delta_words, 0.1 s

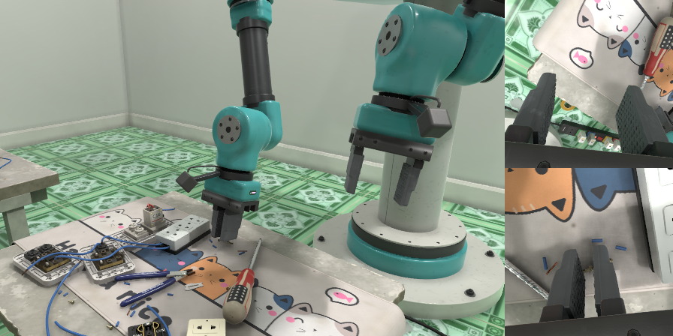R -47 349 665, -15 97 -19, -78 0 63, 12. L 165 192 492, -20 97 -16, -97 -17 17, 56. Camera 660, 0 32 95, 100 -1 0

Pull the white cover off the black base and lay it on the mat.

R up 3 away 1 tipaway 0 L right 0
